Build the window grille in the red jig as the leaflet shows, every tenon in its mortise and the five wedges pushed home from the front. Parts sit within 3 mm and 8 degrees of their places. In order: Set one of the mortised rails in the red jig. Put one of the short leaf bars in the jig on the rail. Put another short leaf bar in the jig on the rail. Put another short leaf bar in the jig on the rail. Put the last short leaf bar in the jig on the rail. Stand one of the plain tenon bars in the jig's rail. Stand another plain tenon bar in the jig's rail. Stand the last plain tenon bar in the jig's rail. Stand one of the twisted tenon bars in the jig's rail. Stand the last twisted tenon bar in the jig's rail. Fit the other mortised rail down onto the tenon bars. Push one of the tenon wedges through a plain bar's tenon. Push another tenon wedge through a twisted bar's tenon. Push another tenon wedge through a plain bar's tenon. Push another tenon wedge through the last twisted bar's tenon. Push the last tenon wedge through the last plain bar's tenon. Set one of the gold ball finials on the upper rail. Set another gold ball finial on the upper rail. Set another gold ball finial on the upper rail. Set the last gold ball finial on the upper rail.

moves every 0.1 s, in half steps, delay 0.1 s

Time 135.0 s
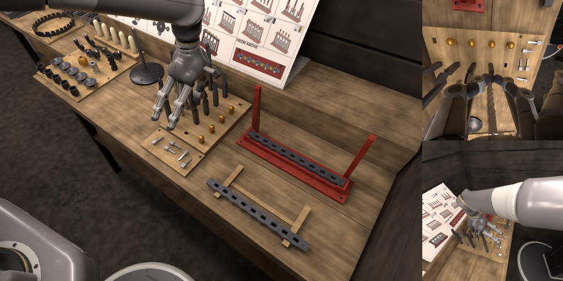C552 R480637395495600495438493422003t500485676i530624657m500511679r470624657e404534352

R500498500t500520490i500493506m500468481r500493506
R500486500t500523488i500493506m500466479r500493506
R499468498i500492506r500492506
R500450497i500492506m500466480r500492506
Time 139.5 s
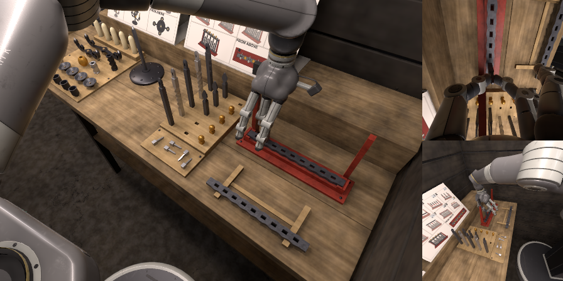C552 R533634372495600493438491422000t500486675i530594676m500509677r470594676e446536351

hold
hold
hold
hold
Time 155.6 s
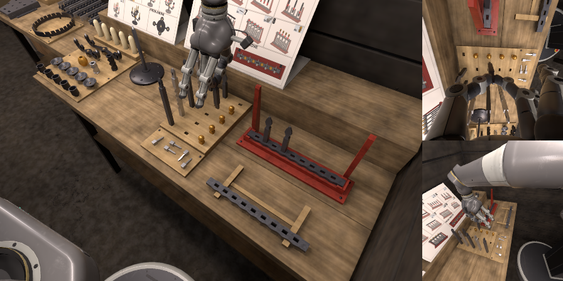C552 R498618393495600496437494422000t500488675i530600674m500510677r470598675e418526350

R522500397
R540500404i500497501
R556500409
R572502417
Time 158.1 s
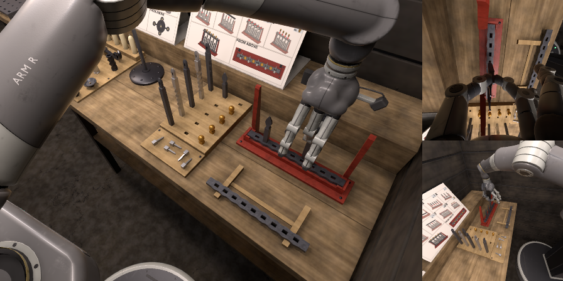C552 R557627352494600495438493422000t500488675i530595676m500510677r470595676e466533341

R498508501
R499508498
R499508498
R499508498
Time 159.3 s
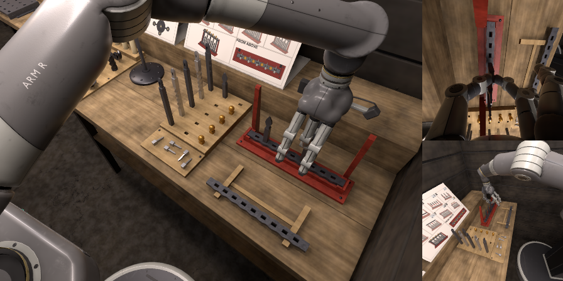C552 R556634352494600494437491423000t500488675i530595676m500510677r470595676e467537342

R500506500
R500500500500500500500
hold
hold
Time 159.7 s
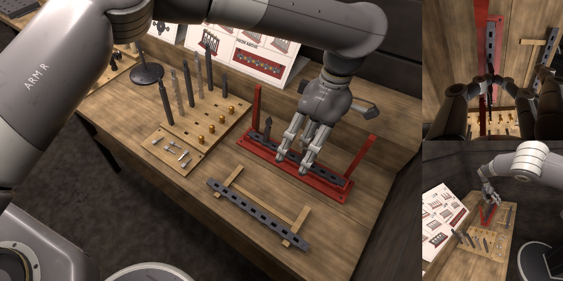C552 R556634352494600493437491423000t500488675i530595676m500510677r470595676e467538342

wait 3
R500498500t500513494m500478489
Rt500502499m500496499
R500496500t500499500m500501500
R500492500t500498500m500502500
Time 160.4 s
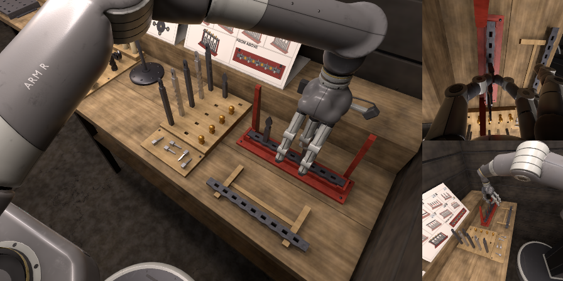C552 R556634352494600493437491423001t500487675i530595676m500511678r470595676e467537342

R500482500t500497499m500503499
R500468500t500494500i500505498m500506500r500505497
R500446500t500493500i500517491m500506500r500516491
R497426502t500495501i500520489r500517491
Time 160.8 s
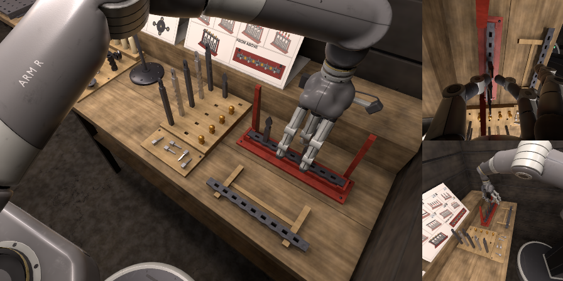C552 R556629352494600493437491423010t500483675i530597675m500516678r470597675e466535342

R492410506i500519488r500521487
R484406515i500515489r500515489
R468426537i500510492r500511492
R452454562i500507494r500506495
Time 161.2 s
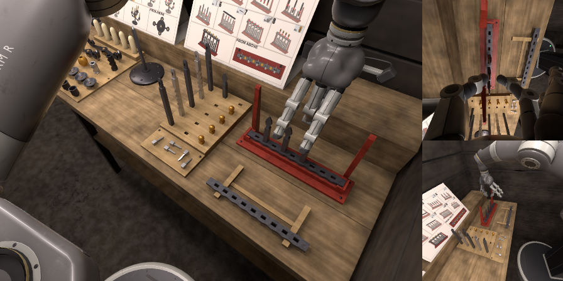C552 R554609355494600494437491423017t500479676i530620661m500519678r470620661e463526339

R442480582500500500500
R439496588
R437500586
R437498586
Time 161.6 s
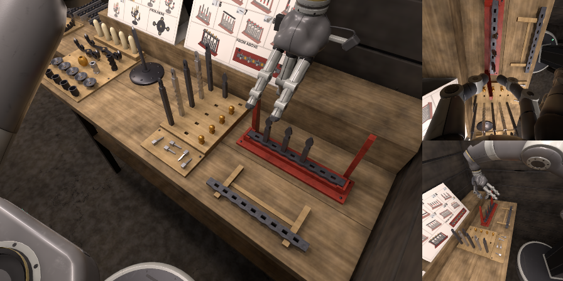C552 R541606373495600494437492423017t500479676i530624657m500519678r470624657e454524343

R436500584
R435502586503498500500
R435502586
R435506586
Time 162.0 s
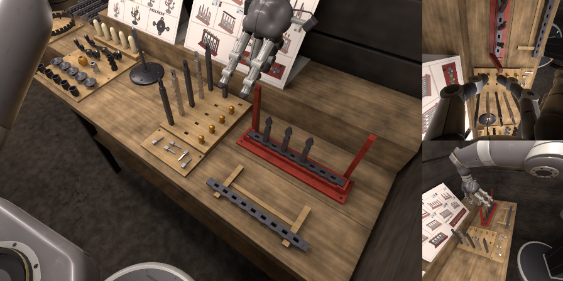C552 R527605391495600494437492422017t500479676i530624657m500519678r470624657e446526347

R439516588502500499500
R443524589e484544522
R446534587
R451542583
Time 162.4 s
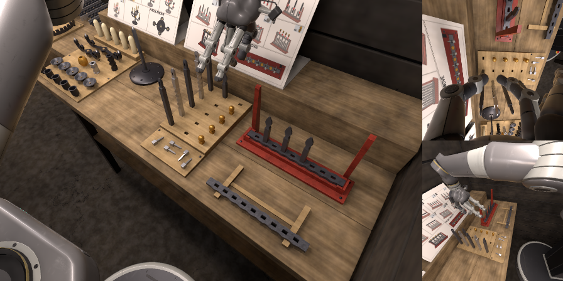C552 R514608408495600494437493423017t500479676i530624657m500519678r470624657e441533351

R461552568
R472562552
R486560528
R497548510
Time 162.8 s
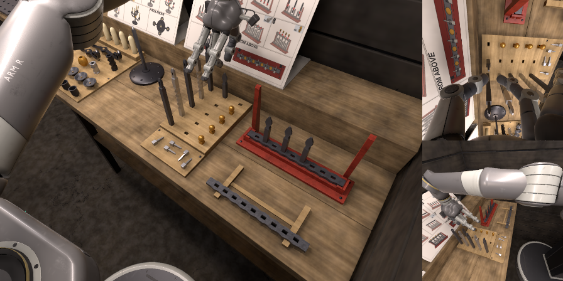C552 R505620424495600494437492423017t500479676i530624657m500519678r470624657e443546354

R502530499
R502516499
hold
hold
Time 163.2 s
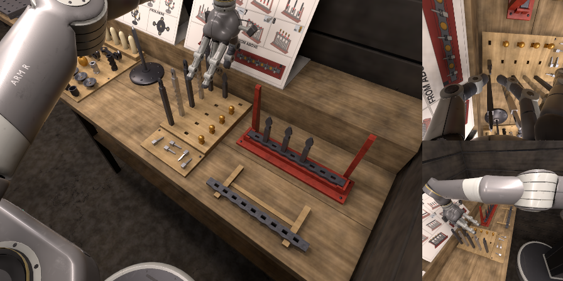C552 R504628425495600495437493422017t500479676i530624657m500519678r470624657e443549355

hold
hold
R503510500
R504522502
R504532502
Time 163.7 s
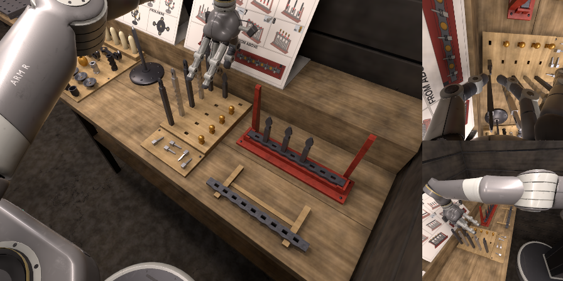C552 R505628425495600495437493422017t500479676i530624657m500519678r470624657e443550355

R500534500
R499526498
R500516500t500504500m500496500
R500510500t500505500m500495500
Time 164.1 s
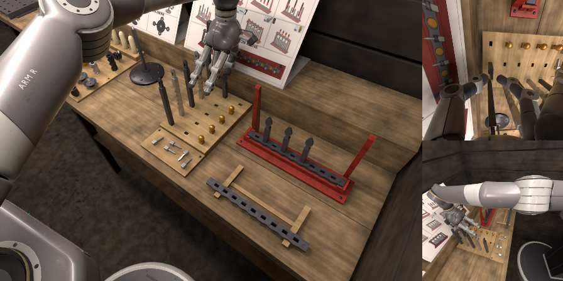C552 R505635425495600495437493422017t500479676i530624657m500519678r470624657e444553356

R500506500
R500504500t500505500m500495500
Rt500505500m500495500
R500502500t500505500m500495500
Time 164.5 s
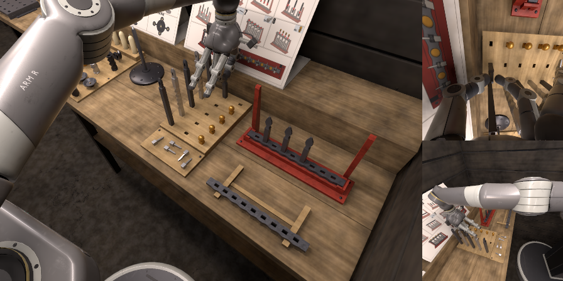C552 R505637425495600495437493422007t500484676i530624657m500514678r470624657e444554356

Rt500500501m500498500
Rt500508496i500497502m500487494r500499501
Rt500516492i500493506m500474486r500495504
R500498500t500523487i500493506m500465479r500491507
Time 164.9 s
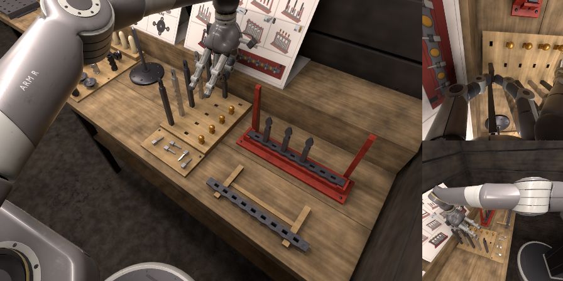C552 R505637425495600495437493422001t500487676i530623658m500511678r470624658e444554356

R502482499i500492506r500492507
R502462499t500522489i500492506m500466480r500492506
R502446499t500522489i500492506r500492506
R501436494i500492505r500492505
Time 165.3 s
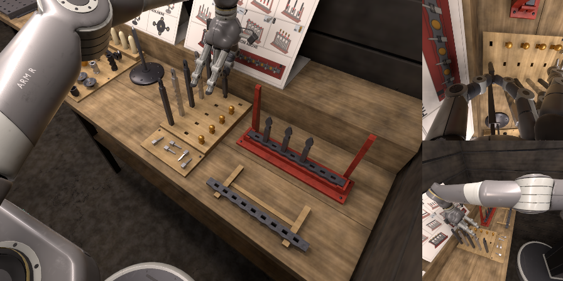C552 R505632425495600495437493422000t500488675i530614666m500510677r470614666e444552356

R499432483i500492505r500492505
R494438466i500492505r500492505
R489462443i500492505r500492504e445446497
R487488424i500492504r500494503
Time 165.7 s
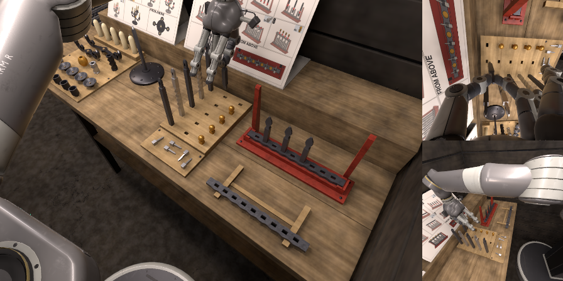C552 R505618420495600496437494422000t500488675i530604672m500510677r470605672e440542354

R486498410
R485498398i500496502r500495502
R482498395i500496502
R482500395
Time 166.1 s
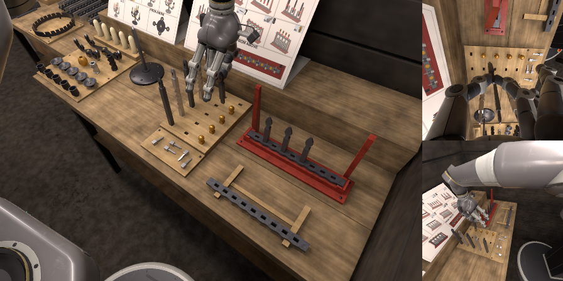C552 R502618402495600496437494422000t500488675i530597675m500510677r470599674e425529352

R492500395
R508498393
R531498396
R552500404
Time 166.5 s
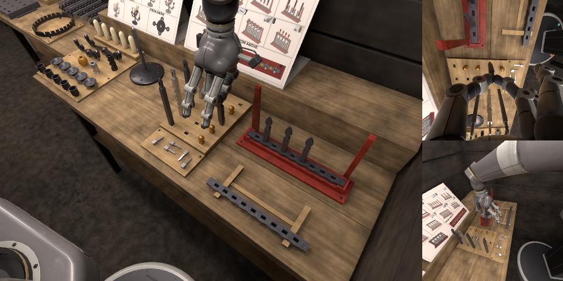C552 R501618376495600496437494422000t500488675i530595677m500510677r470596676e417518346

R571502415
R581504425497500500500
R585504430
R583502431
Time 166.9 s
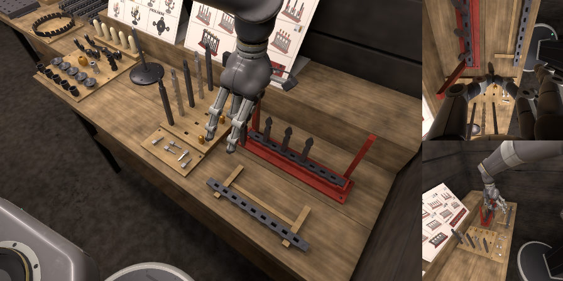C552 R515618360495600495437493422000t500488675i530595677m500510677r470596676e428515344

R580500431
R579502432
R580504431
R582502432
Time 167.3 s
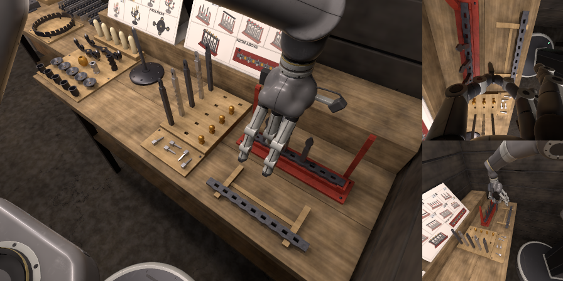C552 R535619343495600495438493422000t500488675i530594677m500510677r470596676e444516342

R585504447
R594506471
R592510505
R585512535
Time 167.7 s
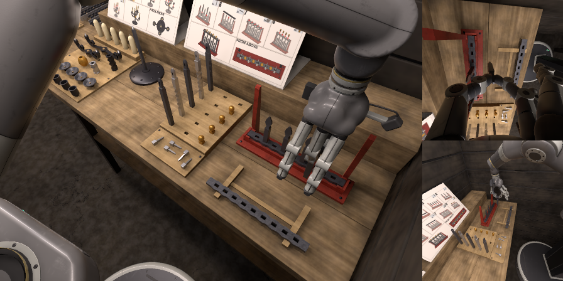C552 R552620334495600494438493422000t500488675i530594677m500510677r470596676e462521337

R567514544
R542518535
R520518520
R506514511
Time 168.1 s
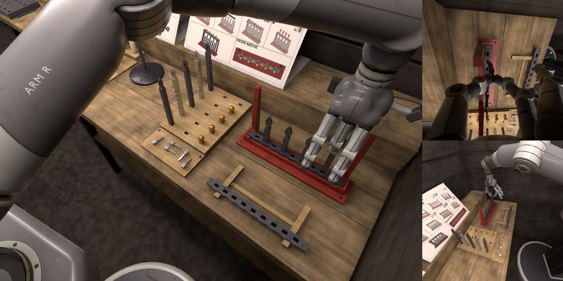C552 R567624341495600494437492422000t500488675i530594677m500510677r470596676e475533335

hold
R498500501
hold
hold
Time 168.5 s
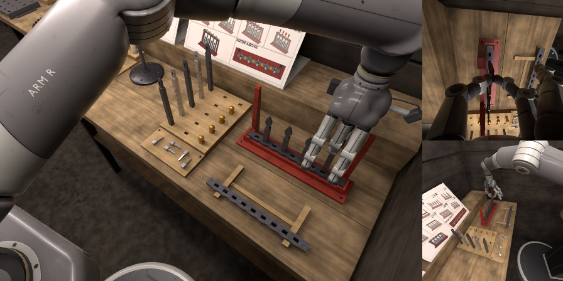C552 R568626342495600494437493422000t500488675i530594677m500510677r470596676e476534335

hold
R500502500
R498504501
R498508501
R498508501
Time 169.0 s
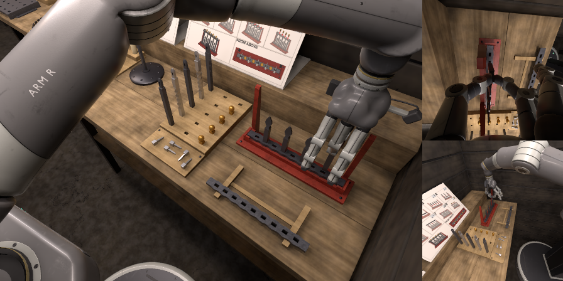C552 R568627342496600495437493422000t500488675i530594677m500510677r470596676e476534336

R500508500
R500508500
R500510500
R501510502
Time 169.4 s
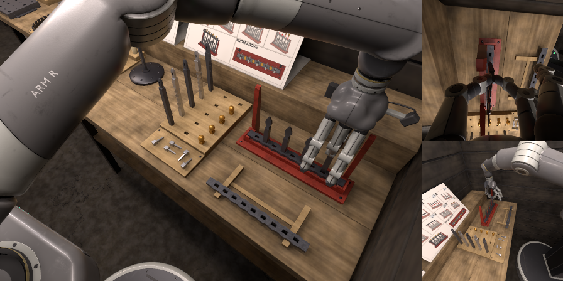C552 R568629343496600495437493422000t500488675i530594677m500510677r470596676e476535336

R501508502
R500508500498500501500
R500508500
R501508502
